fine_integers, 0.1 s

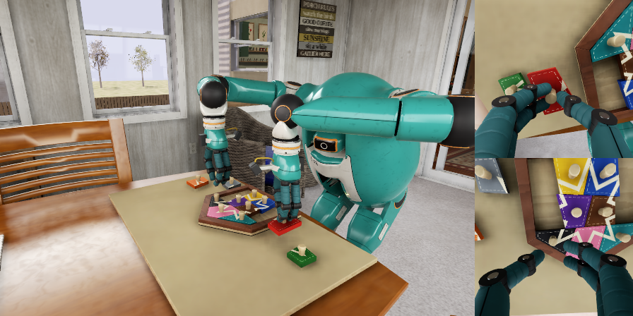R 558 -40 105, -1 0 -100, 1 100 0, 25, tips 0 -21 145, 12 21 147, -12 20 147. L 517 198 85, 0 0 -100, -35 -94 0, 6, tips 0 11 146, 12 -11 147, -12 -12 146. Base. Camera 942 640 403, -53 -79 -29, -83 56 0
55845,-3981,10495,-145,-31296,-2,2471,0,-2117,14516,1151,2081,14677,-1152,2047,14662,51664,19765,8531,-30889,5548,66,584,0,1113,14583,1152,-1134,14698,-1151,-1228,14641,0,0,0

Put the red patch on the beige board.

55845,-4101,9639,-146,-31340,-2,2533,0,-2127,14514,1152,2131,14700,-1152,2048,14657,51606,19759,7837,-30889,5542,68,0,0,612,14343,1151,-772,14563,-1152,-885,14503,-6,-3,-1
